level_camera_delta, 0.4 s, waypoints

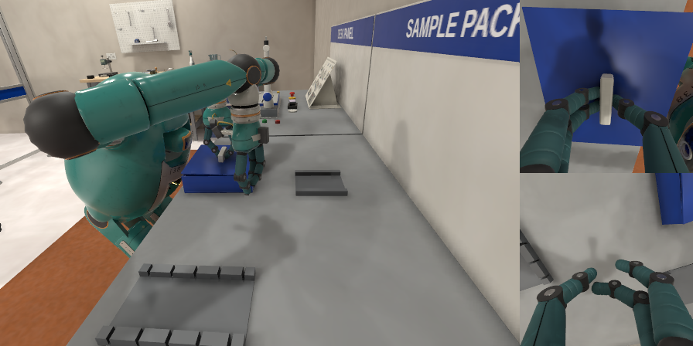R -36 291 553, 0 100 0, 38 0 92, 10, tips 0 -22 146, 12 21 147, -12 -12 128. L -133 312 808, 0 100 4, -100 0 10, 10, tips 0 13 145, 12 -14 146, -12 -13 147. Base. Camera 1247, -2 43 90, 100 5 0

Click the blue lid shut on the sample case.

R501500499500500500501t500500500i500500500m500500500 L498508502495500496490t500475487i500519491m500521490 B500500499
